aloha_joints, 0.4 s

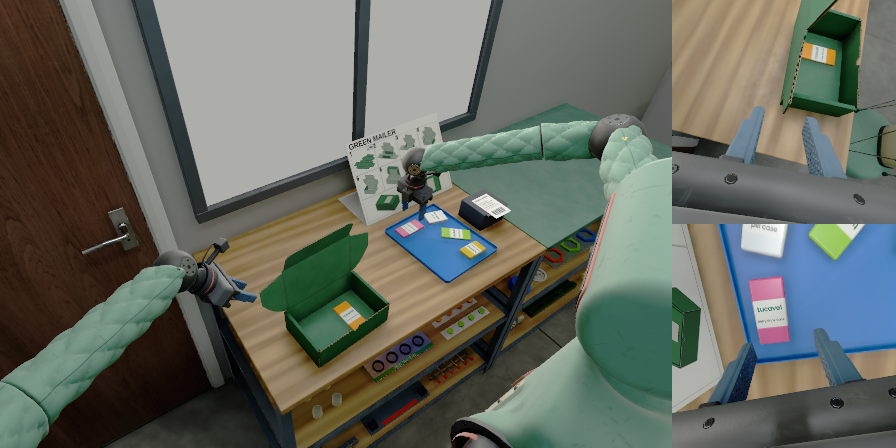R joints 95 55 -115 94 86 -72 122, 813 -429 109, 1 -10 -100, -99 -14 0, 60. L joints 95 60 -107 112 119 -47 -50, 719 204 221, 3 -65 -76, -100 -7 2, 40. Torso joints 755. Base. Camera 50 389 1022, 62 -41 -66, -56 -83 0
[1.661, 1.051, -1.876, 1.947, 2.073, -0.818, -0.872, 0.37, 1.662, 0.957, -2.006, 1.634, 1.508, -1.256, 2.125, 0.54, 0.755, 0.000, 0.000, 0.000]

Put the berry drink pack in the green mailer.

[1.662, 1.053, -1.876, 1.950, 2.072, -0.817, -0.872, 0.37, 1.640, 0.948, -1.994, 1.562, 1.518, -1.252, 2.177, 0.54, 0.755, 0.000, 0.000, 0.000]
